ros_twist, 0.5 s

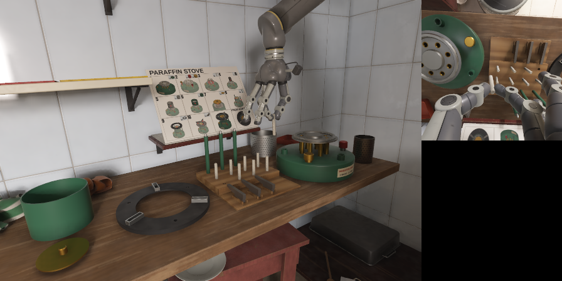R 669 170 228, 0 0 -100, -35 94 0, 5, tips 0 -14 175, 30 95 176, 0 14 178, -30 94 176. Base. Camera -77 487 355, 96 -12 -25, -14 -99 -6

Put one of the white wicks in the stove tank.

twist: {linear: {x: 0.093, y: -0.189, z: 0.005}, angular: {x: 0.00, y: 0.00, z: 0.00}}
gripper: {position: 0.000}
thumb: {thumb_x: 0.000, thumb_y: 0.000, thumb_z: 0.000}
index: {index_x: 0.000, index_y: 0.000, index_z: 0.000}
middle: {middle_x: 0.000, middle_y: 0.000, middle_z: 0.000}
ring: {ring_x: 0.000, ring_y: 0.000, ring_z: 0.000}
cmd_vel: {linear: {x: 0.000, y: 0.000}, angular: {z: 0.000}}
